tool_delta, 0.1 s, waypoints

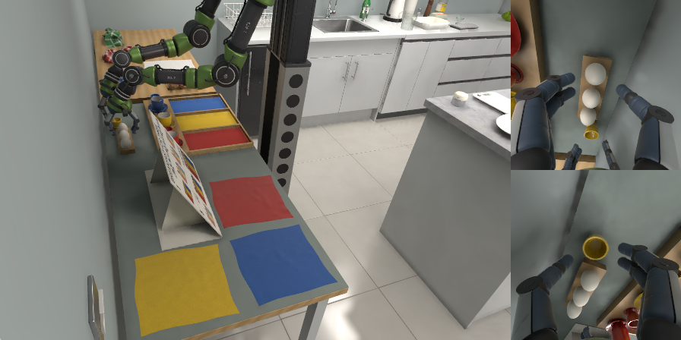R -563 805 1447, 0 100 0, 63 0 78, 64, tips 0 -42 146, 12 40 147, -12 40 147. L -470 787 1270, 0 100 0, -90 0 -44, 59, tips 0 39 146, 12 -38 147, -12 -37 147. Base. Camera 1685, 5 60 80, 100 -8 0

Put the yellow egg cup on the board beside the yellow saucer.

R500500510499499499499t500501500i500499500m500499500 L501500500t500500500i500500500m500499500 B499500500
